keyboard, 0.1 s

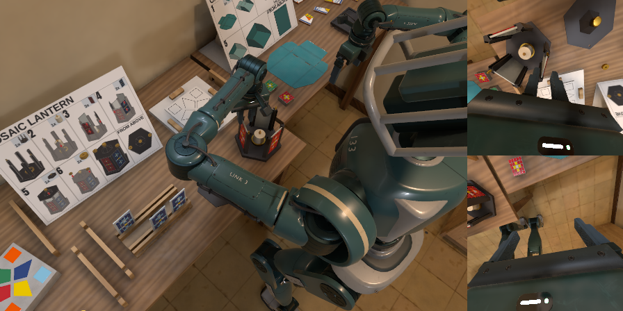R 400 807 804, 0 100 0, 74 0 67, 110. L 88 872 652, 0 100 0, -95 0 -31, 23. Base. Camera 1039, 5 86 51, 100 -6 0

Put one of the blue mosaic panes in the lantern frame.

L> a4 r6 s5 q3
